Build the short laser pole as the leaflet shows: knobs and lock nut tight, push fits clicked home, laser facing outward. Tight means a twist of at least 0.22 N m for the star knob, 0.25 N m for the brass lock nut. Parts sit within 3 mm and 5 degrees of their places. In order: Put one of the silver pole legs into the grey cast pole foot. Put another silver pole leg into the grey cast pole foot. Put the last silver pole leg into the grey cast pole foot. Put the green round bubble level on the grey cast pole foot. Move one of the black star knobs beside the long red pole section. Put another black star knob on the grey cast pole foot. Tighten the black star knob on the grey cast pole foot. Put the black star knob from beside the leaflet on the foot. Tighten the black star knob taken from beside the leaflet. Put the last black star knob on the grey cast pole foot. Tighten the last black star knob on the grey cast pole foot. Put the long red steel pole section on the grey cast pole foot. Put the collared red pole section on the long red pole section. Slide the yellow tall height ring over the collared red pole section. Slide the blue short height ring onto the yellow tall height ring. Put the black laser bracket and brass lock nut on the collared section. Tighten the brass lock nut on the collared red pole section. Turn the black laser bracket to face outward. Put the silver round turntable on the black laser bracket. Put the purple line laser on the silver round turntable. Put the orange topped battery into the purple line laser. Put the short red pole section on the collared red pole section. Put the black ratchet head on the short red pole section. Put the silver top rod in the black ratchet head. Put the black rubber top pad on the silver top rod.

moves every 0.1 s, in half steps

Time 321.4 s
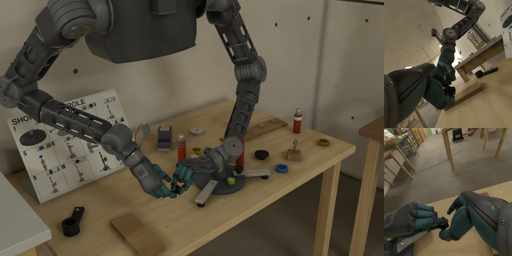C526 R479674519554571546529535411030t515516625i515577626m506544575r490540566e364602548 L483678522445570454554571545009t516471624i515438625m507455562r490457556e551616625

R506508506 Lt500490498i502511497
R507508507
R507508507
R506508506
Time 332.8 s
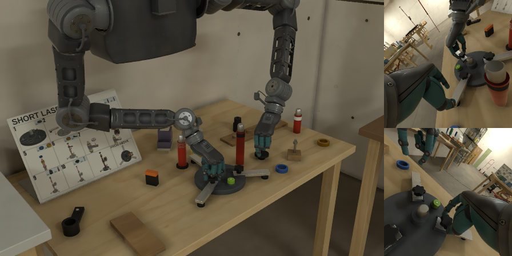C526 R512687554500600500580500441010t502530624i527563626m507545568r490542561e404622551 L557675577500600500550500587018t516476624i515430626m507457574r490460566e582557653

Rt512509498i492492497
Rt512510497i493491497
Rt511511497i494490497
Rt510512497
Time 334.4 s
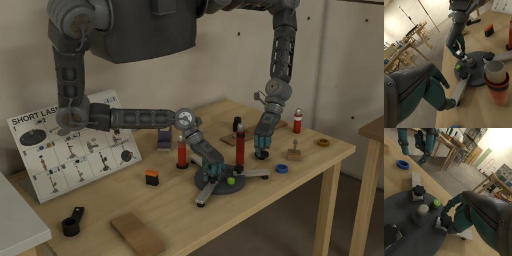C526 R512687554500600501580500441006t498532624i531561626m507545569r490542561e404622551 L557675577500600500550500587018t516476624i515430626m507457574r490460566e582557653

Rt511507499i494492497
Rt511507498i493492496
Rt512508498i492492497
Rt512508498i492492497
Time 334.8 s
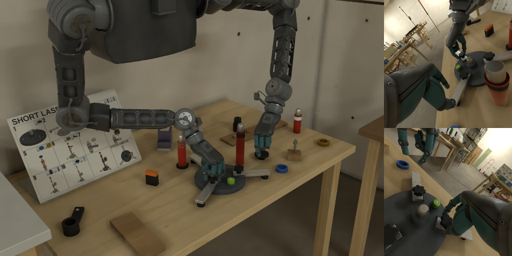C526 R512687554500600500580500441011t504529624i526564626m507545569r490542561e404622551 L557675577500600500550500587018t516476624i515430626m507457574r490460566e582557653

Rt512509498i493491497
Rt512511497i494490497
Ri495489497
Rt504500499i496500499
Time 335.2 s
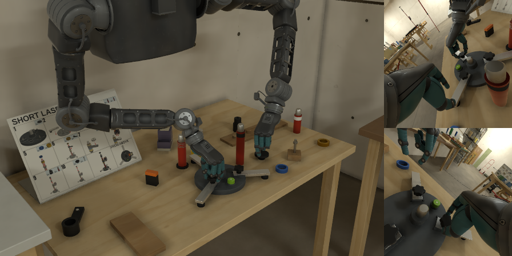C526 R512687554500600500580500441015t513526625i516567626m507545569r490542561e404622551 L557675577500600500550500587018t516476624i515430626m507457574r490460566e582557653

Rt502498499i498503499
Rt501496500i500504500
Rt498497500i502503500
Rt491500500i509500500
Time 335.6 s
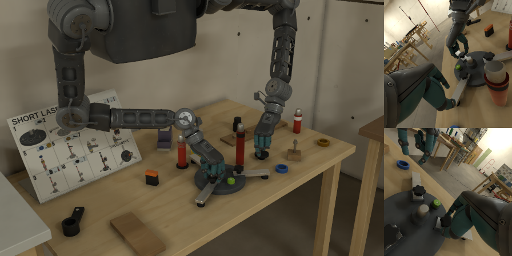C526 R512687554500600501580500441021t514522624i515571626m507545569r490542561e404622551 L557675577500600500550500587018t516476624i515430626m507457574r490460566e582557653

Rt485504500i514496500
Rt484508500i515492500
Rt491509500i509492500
Rt500510499i501491499
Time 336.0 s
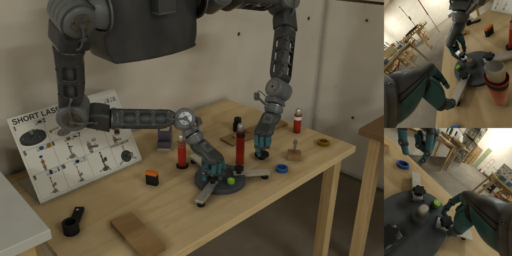C526 R512687554500600501580500441011t496528625i532564626m507545569r490542561e404622551 L557675577500600500550500587018t516476624i515430626m507457574r490460566e582557653

Rt508512499i495489498
Rt510512499i493488497
Rt511507500i494491498
Ri494491497
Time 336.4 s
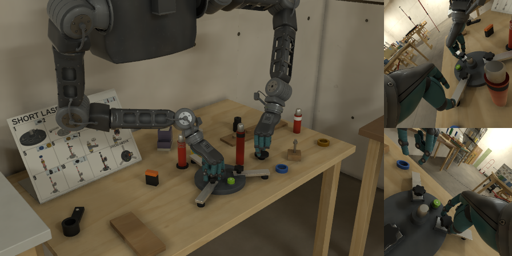C526 R512687554500600501580500441007t499532624i531562626m507545569r490542561e404622551 L557675577500600500550500587018t516476624i515430626m507457574r490460566e582557653

Rt511507499i493492497
Rt511508498i492492496
Rt512508497i491492496
Rt512509497i492491496
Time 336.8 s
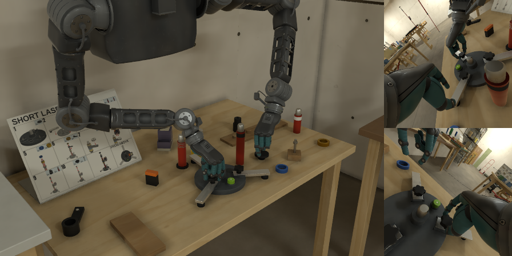C526 R512687554500600501580500441013t505528624i524566626m507545569r490542561e404622551 L557675577500600500550500587018t516476624i515430626m507457574r490460566e582557653

Rt512510497i494490497
Rt510512497i495489497
Rt508512497
Rt502499500i497501500
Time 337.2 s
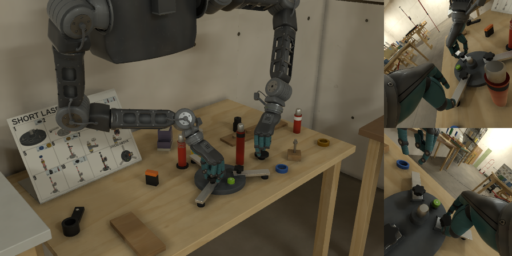C526 R512687554500600500580500441016t514526624i515568626m507545569r490542561e404622551 L557675577500600500550500587018t516476624i515430626m507457574r490460566e582557653

Rt501496500i499504500
Rt499496500i501504500
Rt494498500i506502500
Rt487502500i513498500
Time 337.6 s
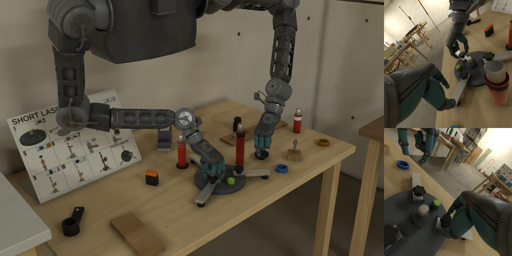C526 R512687554500600501580500441022t513522624i517572626m507545569r490542561e404622551 L557675577500600500550500587018t516476624i515430626m507457574r490460566e582557653

Rt484507500i516493500
Rt488509500i512491500
Rt496510499i504491499
Rt504511499i496490498
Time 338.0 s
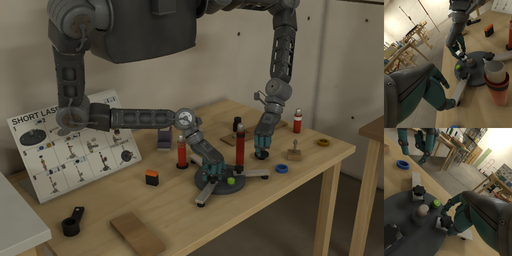C526 R512687554500600501580500441009t496529625i533563626m507545569r490542561e404622551 L557675577500600500550500587018t516476624i515430626m507457574r490460566e582557653

Rt509512498i493488497
Rt511508500i493490498
Ri494491498
Rt511507499i493492497
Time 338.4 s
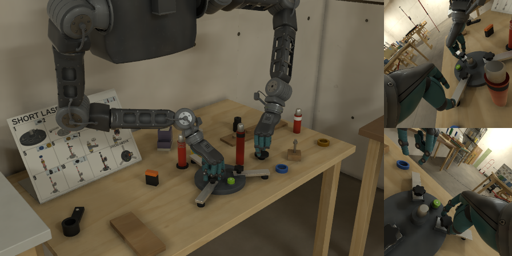C526 R512687554500600501580500441008t500530625i530562626m507545569r490542561e404622551 L557675577500600500550500587018t516476624i515430626m507457574r490460566e582557653

Rt511508498i493492496
R500502500498500501500t512509497i492491496
R500500500t512509498i492491497
Rt512511497i493490497
